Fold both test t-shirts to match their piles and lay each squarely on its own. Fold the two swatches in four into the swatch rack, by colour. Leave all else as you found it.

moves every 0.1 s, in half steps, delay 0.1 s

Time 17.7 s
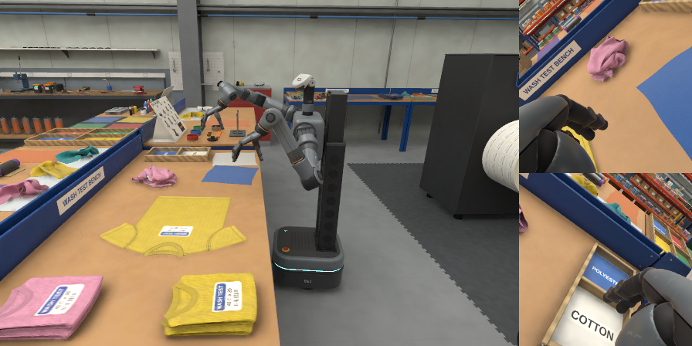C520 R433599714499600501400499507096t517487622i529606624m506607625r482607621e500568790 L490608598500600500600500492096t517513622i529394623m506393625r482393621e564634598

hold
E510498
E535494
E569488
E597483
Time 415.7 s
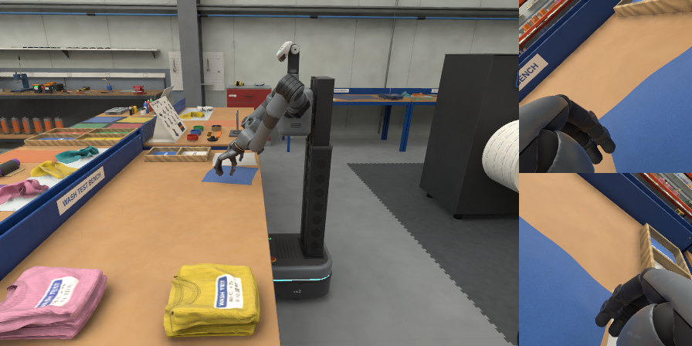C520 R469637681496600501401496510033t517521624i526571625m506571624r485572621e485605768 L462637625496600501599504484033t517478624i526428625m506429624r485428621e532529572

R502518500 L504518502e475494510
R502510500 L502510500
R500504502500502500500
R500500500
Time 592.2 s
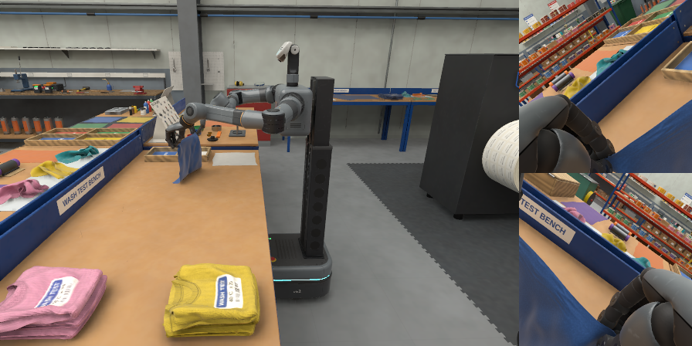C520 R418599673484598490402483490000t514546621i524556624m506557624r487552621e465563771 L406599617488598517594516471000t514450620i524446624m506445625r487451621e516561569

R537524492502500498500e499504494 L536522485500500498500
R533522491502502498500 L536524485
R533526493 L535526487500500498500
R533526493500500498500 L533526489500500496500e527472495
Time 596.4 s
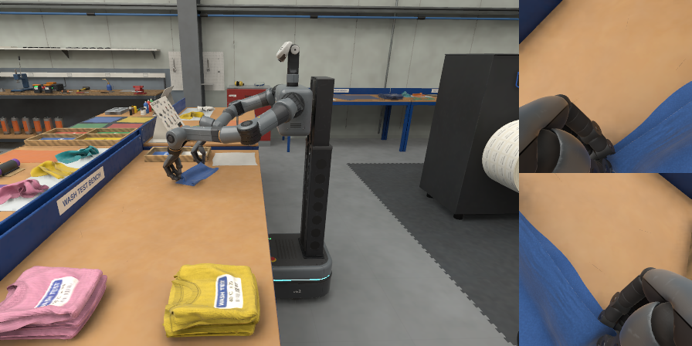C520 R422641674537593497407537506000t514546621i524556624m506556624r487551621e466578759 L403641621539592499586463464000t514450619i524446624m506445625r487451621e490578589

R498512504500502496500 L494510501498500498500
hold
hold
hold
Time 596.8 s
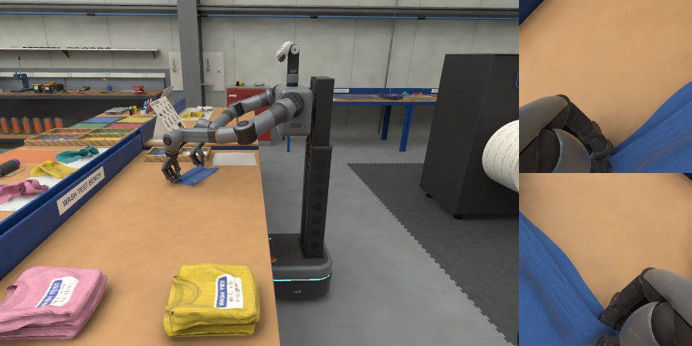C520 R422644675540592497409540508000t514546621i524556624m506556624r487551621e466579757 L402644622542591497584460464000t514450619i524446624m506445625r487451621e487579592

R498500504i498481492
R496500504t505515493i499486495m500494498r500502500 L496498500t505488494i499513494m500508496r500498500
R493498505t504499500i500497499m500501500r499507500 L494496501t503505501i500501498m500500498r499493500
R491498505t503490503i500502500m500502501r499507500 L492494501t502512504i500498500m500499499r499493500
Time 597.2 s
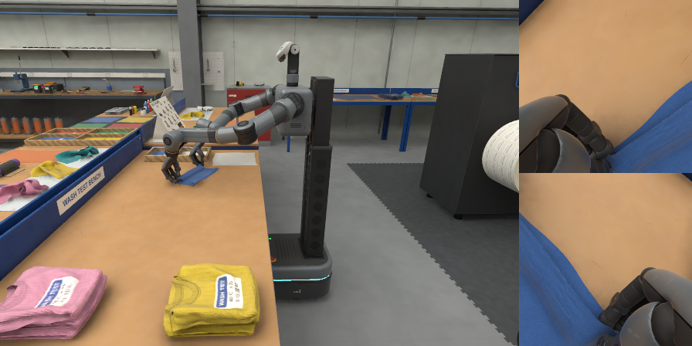C520 R421644675540592497409540508000t514546621i524556625m506556624r487551621e466579757 L401644622542591497584460464000t514450619i524446624m506445625r487451621e487579593

R491496505t503483503i501509500m500508501r499507499 L492494501t502520504i501491500m500492499r499492499
R492492503t502488502i500504500m500503500r500503500 L492492503t503515504i500495501m500496500r499494500
R491490505t500490501i501506500m500506500r499507500 L491490505t501512501i501491500m500492500r499491500
R492488503t500498500i500501500m500501500r500504500 L491488507t500503500i500497500m500498500r500495500
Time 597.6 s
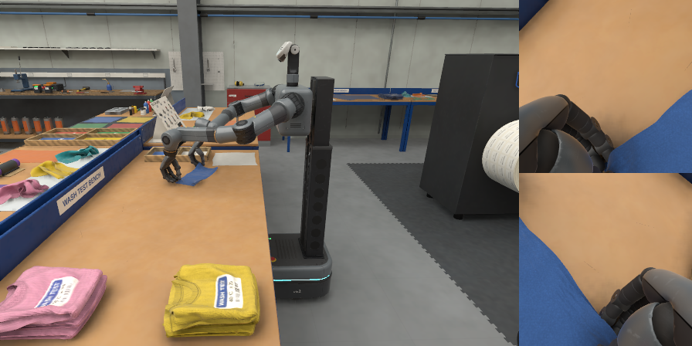C520 R419643676540592497409540508013t517532624i525562625m506562625r486559621e466579757 L400642622542591497584460464011t517467624i525439624m506439624r486442620e486578594

R490484503t500494500i501506500m500506500r499508500 L491482505t500505499i501494500m500494500r499492500
R489476505t500499500i500502500m500502500r500503500 L490474503t500501499i500498500m500498500r500497500
R489468505t500494500i501506500m500507500r499507500 L490466503t500506500i501494500m500493500r499493500e488478503
R489462505t500499500i500502500m500502500r500502500 L490462503t500502500i500498500m500497500r500497500
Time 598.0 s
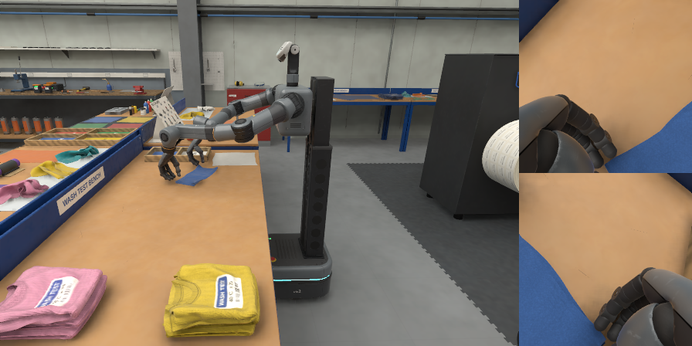C520 R417639677540592497409540508023t517527624i525566625m506566625r486567621e465577757 L397639623542591497584460464023t517473623i525433625m506434624r486433621e484576596

R492464503t500494500i501506500m500506500r499506500e494476503 L490464503t500506500i501494500m500494500r499494500
R496472502 L494474503
R498484500 L498486502
Rr500501500
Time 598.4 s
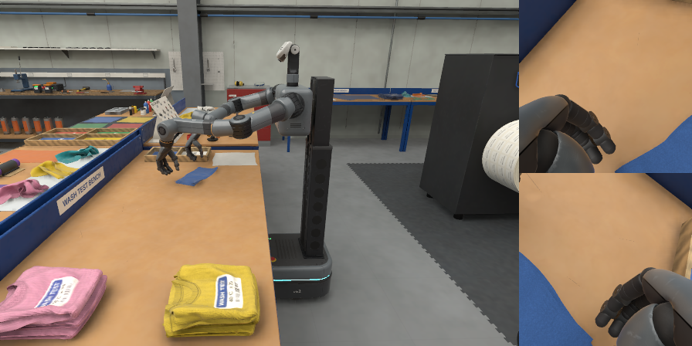C520 R415632678540592497409540508034t517521624i526573625m506573625r485573621e464572758 L395631624542591497584460464035t517479623i526427625m506427624r485427621e482572596

hold
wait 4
R500502500
hold
hold
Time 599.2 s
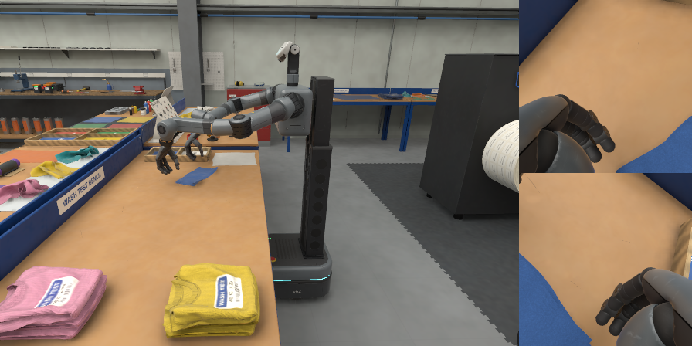C520 R415632678540592497409540508036t517521624i526573625m506573625r485574621e464573758 L395631624542591497584460464036t517479623i526427625m506427624r485427621e482572596

hold
R502500500500494502500 L503496494500502502500
R502500498500486504500 L503492486502502504500
R504500498497478508500 L508490477503504506500
R506500499497472510500 L515490469503504508500
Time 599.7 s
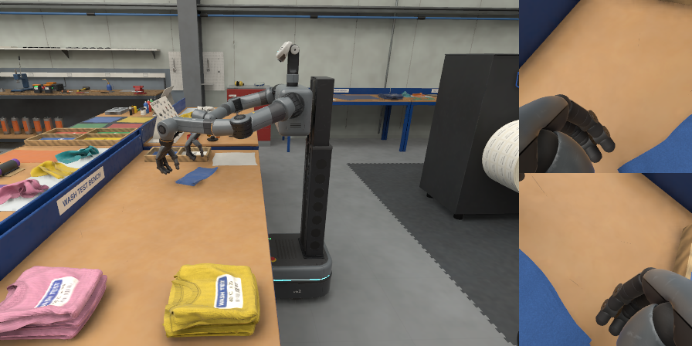C520 R415632677539592499408539503036t517521624i526573625m506573625r485574621e464573758 L396630622540591497585461463036t517479623i526427625m506427624r485427621e483572595

R506500499497472510500 L517488468503504510500
R506500497497470510500 L517486468503504510500
R509504495497470510500 L517486470503506510500
R508506497495470510500 L519486468503506508500
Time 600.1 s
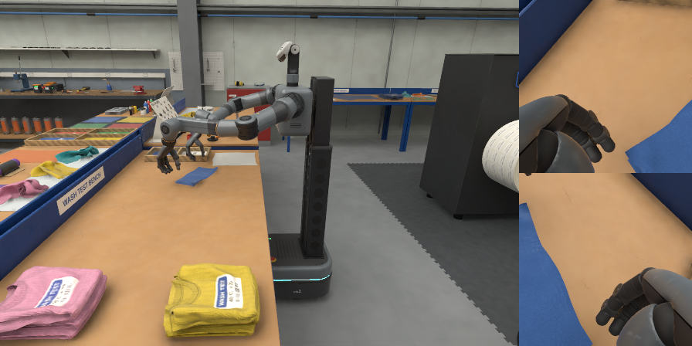C520 R416632677532595505407532482036t517521624i526573625m506573625r485574621e465573762 L399628615534594498586469460036t517479623i526427625m506427624r485427621e490572587

R509506495495470510500 L521488468503504508500
R509504495497470510500 L521486466503504510500
R509504495497470510500 L523486466503504510500
R511506493495470510500 L523488466503506508500
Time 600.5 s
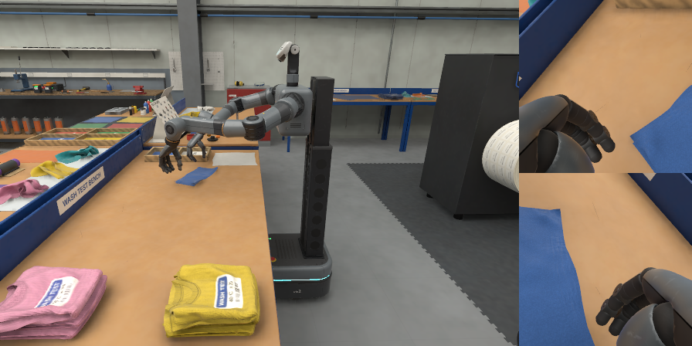C520 R418634676523597508411524461036t517521624i526573625m506573625r485574621e466574766 L403625608526596499586476456036t517479623i526427625m506427624r485427621e498571580

R509506495495470510500e504496517 L525488466503506508500
R509506495497470510500 L525486466503504508500
R509506495497470510500 L526484464503504510500
R511508493495472508500 L526486464503506510500
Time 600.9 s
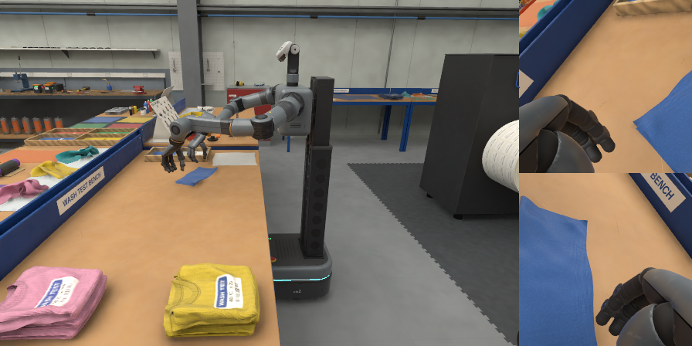C520 R419635675513599510421517441036t517521624i526573625m506573625r485574621e467573769 L408622601519598500586483452036t517479623i526427625m506427624r485427621e506568574

R513508493493470505500 L528486463503508510500
R513510491493470505500 L532484461503510512500
R511512489493470505500 L538484458503512512500
R513514489493470505500 L541484454503512512500e552462481
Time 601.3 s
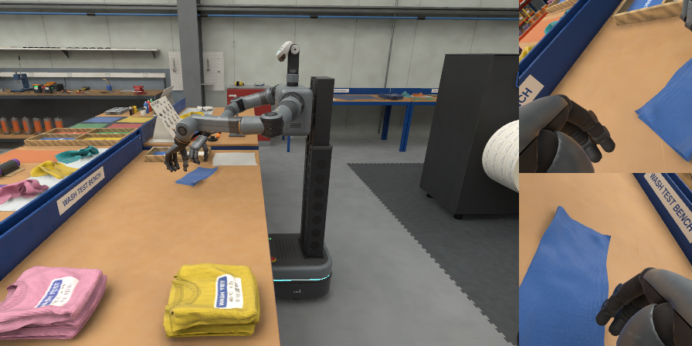C520 R422637673506599508436510424036t517521624i526573625m506573625r485574621e468574771 L414619593510599501584492447036t517479623i526427625m506427624r485427621e516564569

R513516491492470503500e501500506 L540486458503512512500e548462487
R511516491492470503500 L538486462503510512500
R507514493491470505500 L531488471503510512500
R506518497494472503500 L524490476503510510500
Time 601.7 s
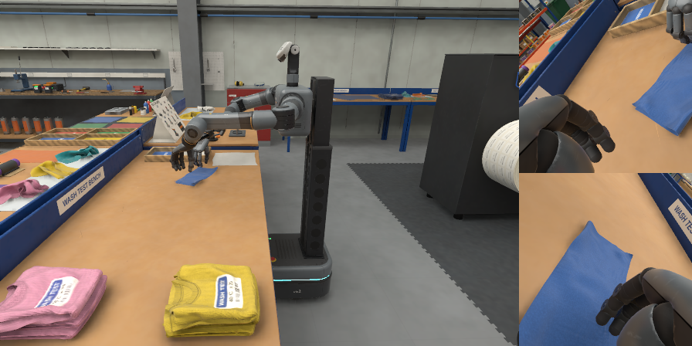C520 R424640670501600504455504411036t517521624i526573625m506573625r485574621e468575772 L422616584500600502580501440036t517479623i526427625m506427624r485427621e527556566

R502516498496484502500 L518492482503508506500
R500516498 L515494485502506504500
R502518500 L513496487502504502500
R502516502 L509494491502504502500
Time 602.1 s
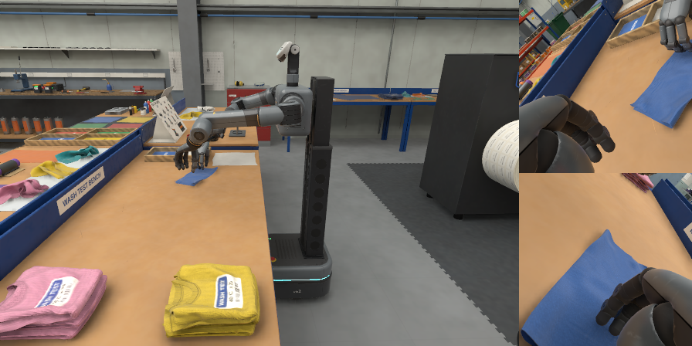C520 R425644670499600500467500406036t517521624i526573625m506573625r485574621e469576772 L426614579494600504575507435036t517479623i526427625m506427624r485427621e532552565

R500514502 L505496494
R500510500 L502496498502502500500
R500510502
L498502500
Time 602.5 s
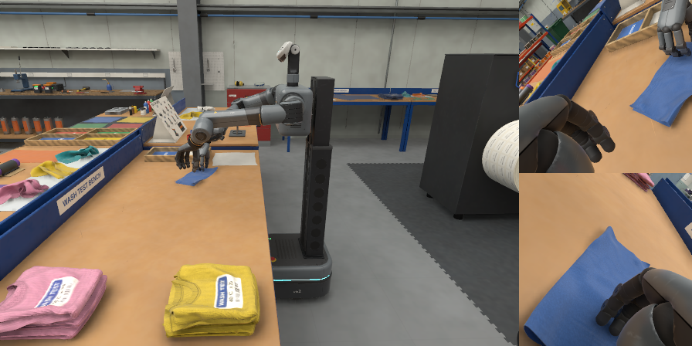C520 R425646670499600500467500406036t517520624i526573624m506573624r485574621e469577772 L428613578493600505574509433036t517479623i526427625m506427624r485427621e533552565

hold
hold
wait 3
L496502500
hold
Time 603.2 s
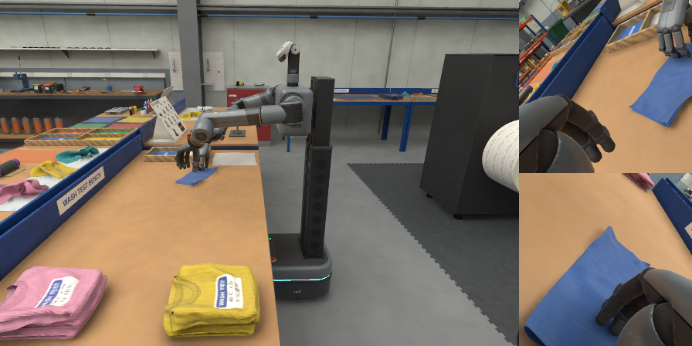C520 R425646670499600500467500406036t517520624i526573624m506573624r485574621e469577772 L428613578493600506574509433036t517479623i526427625m506427624r485427621e533552565

Ri500501501
hold
Rt499501499
hold
Rt500503500i500498500r500495500
R498510500t501508499i500495499m500498499r501493500
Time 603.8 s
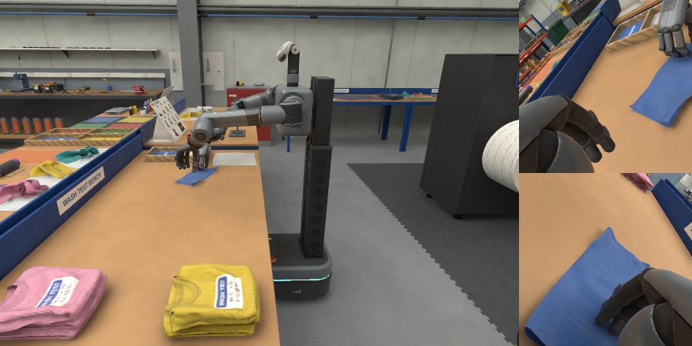C520 R425646670499600499467499406035t516521623i526572625m506573624r485573621e469577772 L427613578493600506574509433036t517479623i526427625m506427624r485427621e533552565

Rt502517497i499490498m500495499
R498510500t503526492i499485496m500492498
Rt503527490i499484495m500491498r500497500
R500508498t502517494i499489497m500493499r500496500
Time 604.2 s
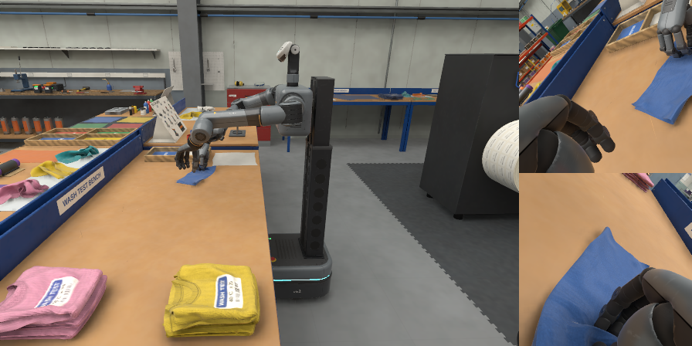C520 R425646669499600500467499406005t519542619i525560622m506566623r486567621e469577771 L427613578493600506574509433036t517479623i526427625m506427624r485427621e533552565

R500506498t501509497i499492498m500495500r500495500
R498506498t500507498r500496500
R498506496t501508497i499491498m500495499r500496500
R498506496t500506498i499493498r500497500
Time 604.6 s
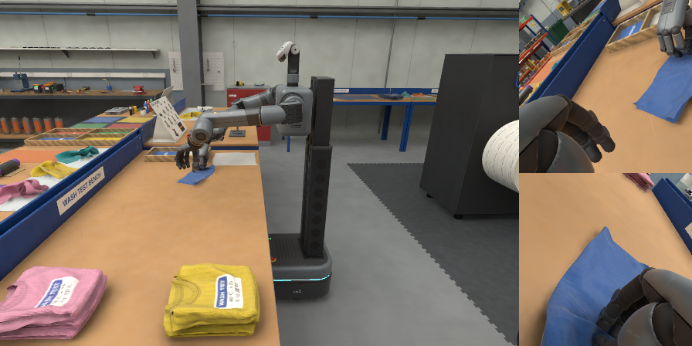C520 R425646668499600500467499406000t518544619i525559622m506562623r486561621e469577771 L427613578493600506574509433036t517479623i526427625m506427624r485427621e533552565

R498506496t501509497i499491498m500496499r500497500
R498506496i499492498
R498506496t502515494i499488496m500495499r500498500
R498508496m500494499r500498500
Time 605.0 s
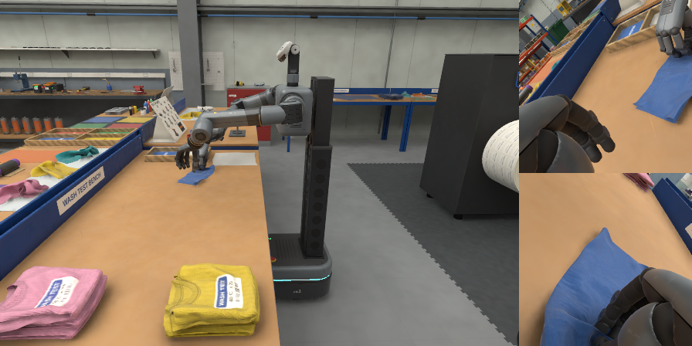C520 R424646667499600500467500406000t518543620i524557623m506560623r486558621e468577770 L427613578493600506574509433036t517479623i526427625m506427624r485427621e533552565

R498508496t502519491i499486494m500494498r500498500
Rt502520491i499485494m500494498r500498500
R498508498t502521490i499484494
R498508496m500494498r500498500
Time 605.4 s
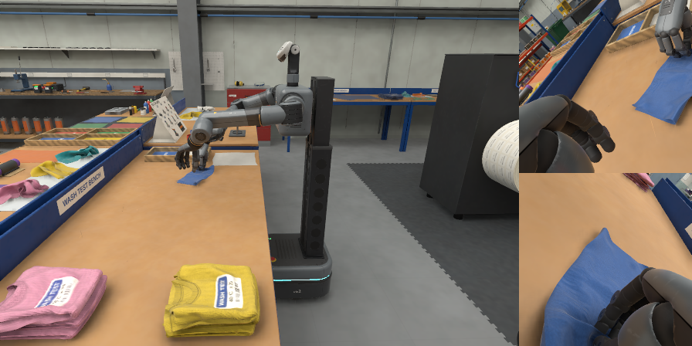C520 R424646667499600500467500406000t518544620i524558624m506557623r487556621e468578769 L427613578493600506574509433036t517479623i526427625m506427624r485427621e533552565

Rt503521490i499483493m500493498
Ri499483493
Rt503523489m500493497r500499500
Ri499482493r500499500
Rm500493497
Rt503523488i498481492m500492497r500499500
Rt503524488r500498500
R500506500
R500502500500500500500
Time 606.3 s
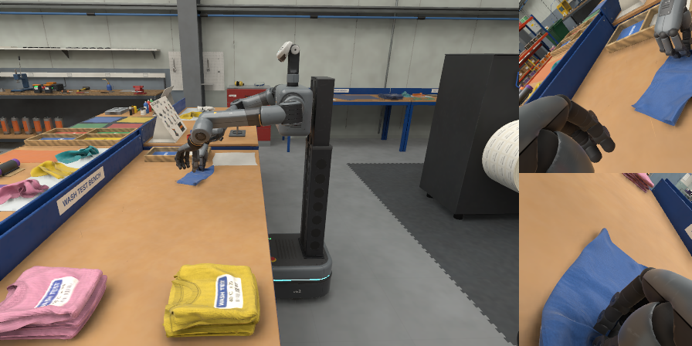C520 R424646666499600500467499406000t518544621i524557625m506556624r487552621e468578768 L427613578493600506574509433036t517479623i526427625m506427624r485427621e533552565

R498494496496500502500
R498484496492500503500m500492496
R499476494492500503500t503524488
R499474494492500503500i498480492
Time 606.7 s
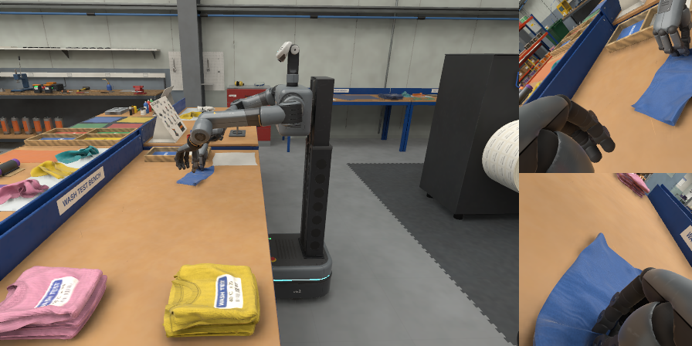C520 R423644665497600496467495406000t518545621i524557625m506556624r487551621e468578769 L427614578493600506574509433036t517479623i526427625m506427624r485427621e533552565

R496472496490500503500
R496474496490500503500i498479491r500499500
R498476496492500503500t504524487m500491496
R500482496494500501500
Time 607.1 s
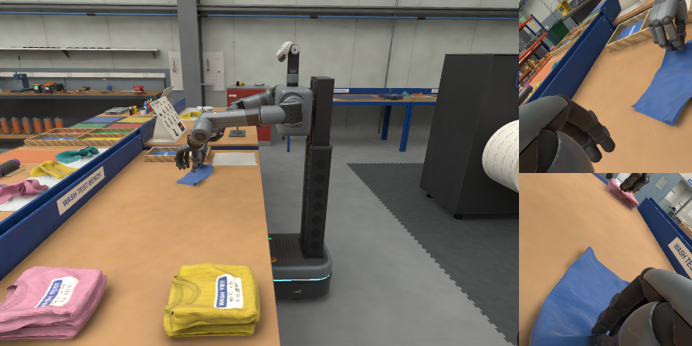C520 R423638664495599489468488406000t517545621i524557625m506556624r487551621e469577772 L427613578493600506574509433036t517479623i526427625m506427624r485427621e533552565

R498488498
R500494498
Rt504525487
R500500500
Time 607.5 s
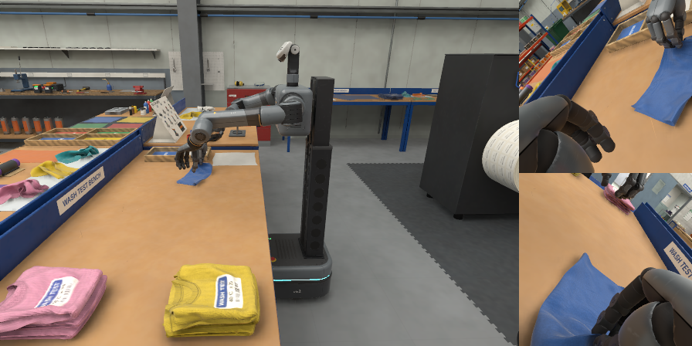C520 R423635663495599487468486406000t517545621i524557625m506555624r487550621e469577772 L427614578493600506574509433036t517479623i526427625m506427624r485427621e533552565

hold
Rr500499500
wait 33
R498494496
R497486490
R496478482
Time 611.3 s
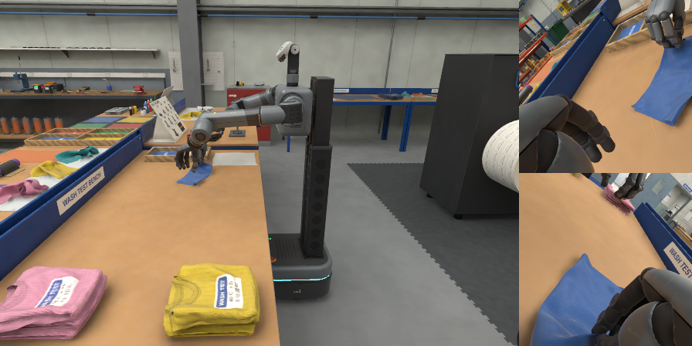C520 R422635662495599487468486406000t517545621i524557625m506555624r487550621e469577772 L427613578493600506574509433036t517479623i526427625m506427624r485427621e533552565

R494476477
R493478473e488486477
R491480473e488486475
R491484471e491492473
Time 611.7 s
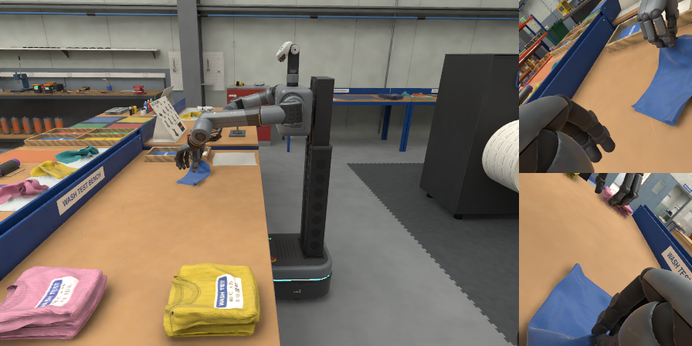C520 R421630657495599487468486406000t517545621i524557625m506555624r487550621e467575768 L427613578493600506574509433036t517479623i526427625m506427624r485427621e533552565

R489490471e491496471
R489494469502500500500e491496467
R489498469504500500500e492494463
R489498467504500500500
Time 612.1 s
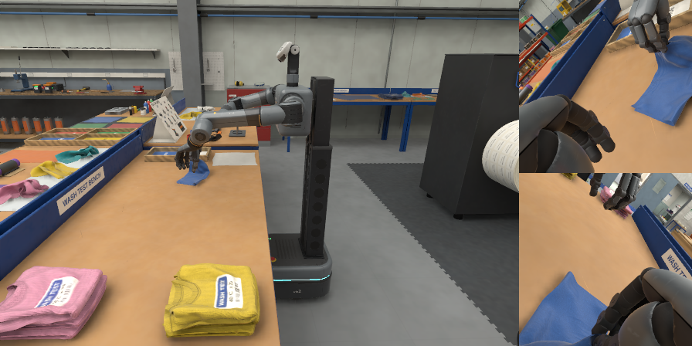C520 R419628651495599488468487406000t517545621i524557625m506555624r487550621e465573761 L427614578493600506574509433036t517479623i526427625m506427624r485427621e533552565

R489502467504500498500
R489500465504500498500
R489500467504500498500
R491502473
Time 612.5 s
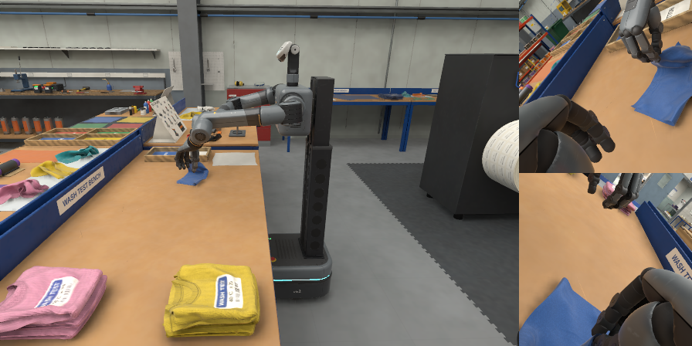C520 R416628643496600492468491406000t517545621i524557625m506555624r487550621e463572752 L427614578493600506574509433036t517479623i526427625m506427624r485427621e533552565

R494502479502500500500
R497502490
hold
hold
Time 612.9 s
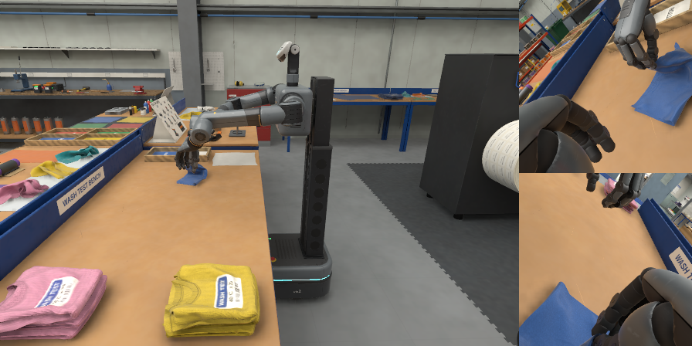C520 R415629640497600493468492406000t517545621i524557625m506555624r487550621e463571746 L427614578493600506574509433036t517479623i526427625m506427624r485427621e533552565

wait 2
R503500508
R506500517
R510500525
R513500531
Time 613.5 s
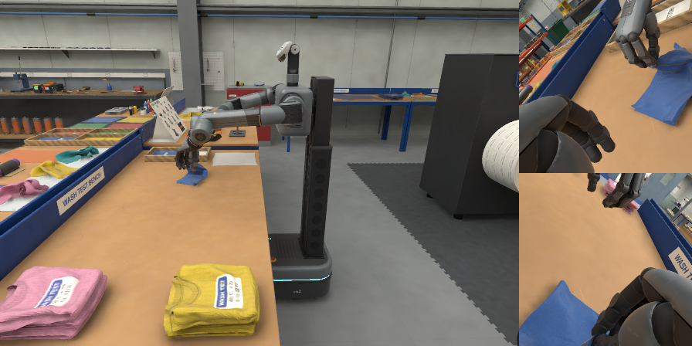C520 R416629641496600493468492406000t517545621i524557625m506555624r487550621e463572748 L427614578493600506574509433036t517479623i526427625m506427624r485427621e533552565

R515502536
R515502536
R515502536
R513502533
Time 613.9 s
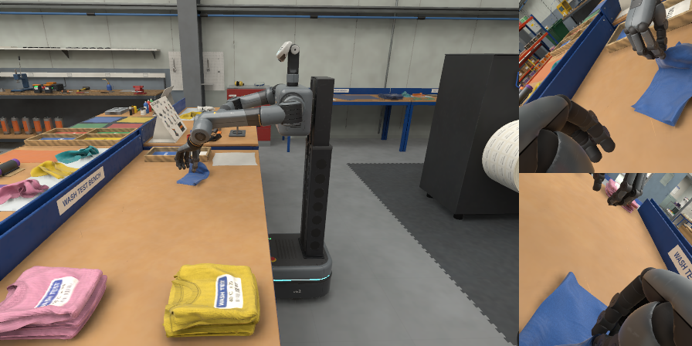C520 R418629649496600493468492406000t517545621i524557625m506555624r487550621e464572756 L427614578493600506574509433036t517479623i526427625m506427624r485427621e533552565

R513506533498500500500e506498537
R513510533496500502500
R513514533496500502500
R513520533496500502500
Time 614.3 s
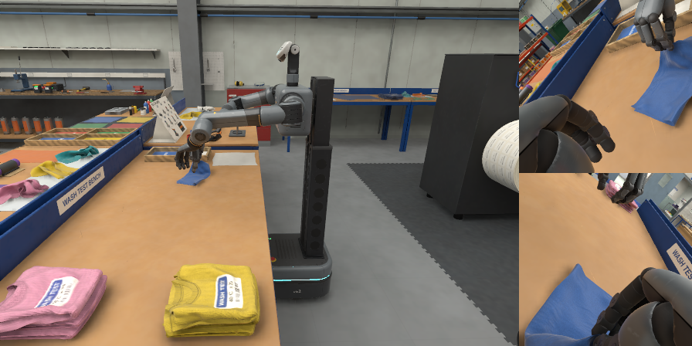C520 R421630656496600491468490406000t517545621i524557625m506555624r487549621e465573765 L427614578493600506574509433036t517479623i526427625m506427624r485427621e533552565

R511524531496500502500
R509524527496500502500
R508526525496500500500
R508528523
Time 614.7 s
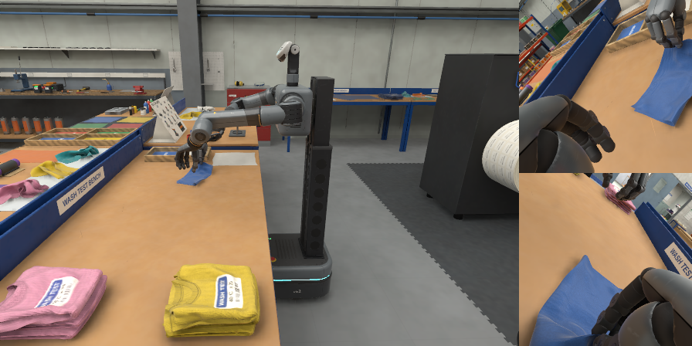C520 R424635663494599488468487406000t517545621i524557625m506555624r487549621e469576772 L427614578493600506574509433036t517479623i526427625m506427624r485427621e533552565

R508530521
R506530517
R503526514
R501518510
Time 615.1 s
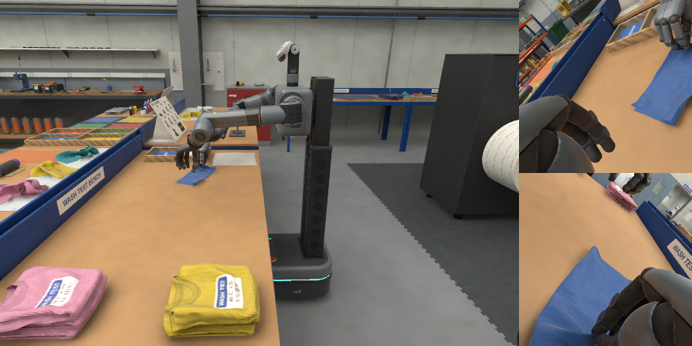C520 R425641667495599487468486406000t517545621i524557625m506555624r487550621e471579776 L427614578493600506574509433036t517479623i526427625m506427624r485427621e533552565

R502510504
R500504502
R500500500
hold
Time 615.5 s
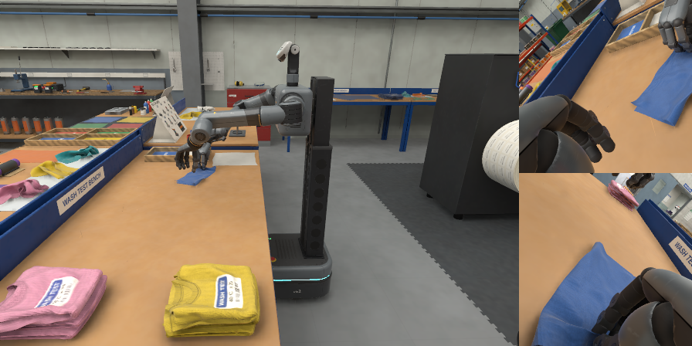C520 R425644668495599487468486406000t517545621i524557625m506555624r487550621e472580776 L427614578493600506574509433036t517479623i526427625m506427624r485427621e533552565

Rm500491496
Rt502517492i499484493m500494497r500502500
R500500502t500502499i500494497m500499499r499506500
R501498506t499488502i500505499m500506500r499512500
R503498508t499490503i500501500m500503501r499507500
R503498510t500484502i501507500m500508501r499509500
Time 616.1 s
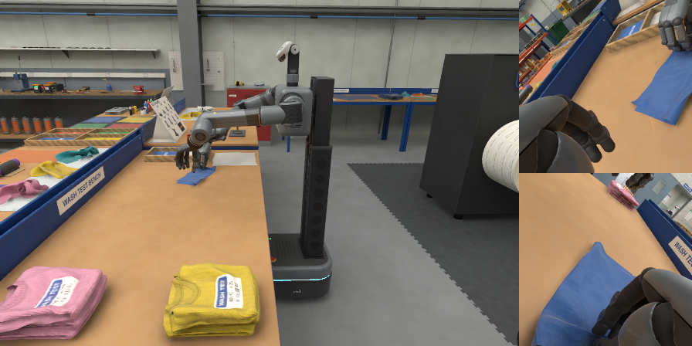C520 R425644669495599487468486406005t517537623i525559624m506559624r486559621e472580777 L427614578493600506574509433036t517479623i526427625m506427624r485427621e533552565

R505496511t500494501i500503500m500503501r500503500
R505494513498500502500t500492500i501508500m500507500r499508500
R505492515494500501500t500499500i500502500m500502500r500502500
R505484515490500503500t500494500i501506500m500506500r499506500
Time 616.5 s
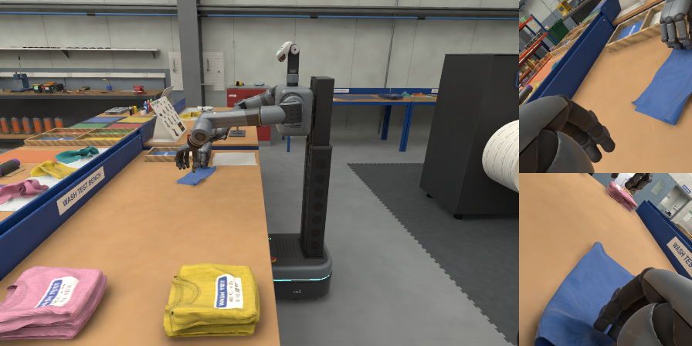C520 R426643671494599486468484407020t517528624i525565625m506565625r486565621e473580779 L427614578493600506574509433036t517479623i526427625m506427624r485427621e533552565

R504476518487500505500t500499500i500501500m500502500r500502500
R508476521483500506500t500493500i501507500m500507500r499507500
R510480523481500506500t500498500i500502500m500502500r500502500
R511486527481500506500t500493500i501506500m500506500r499506500
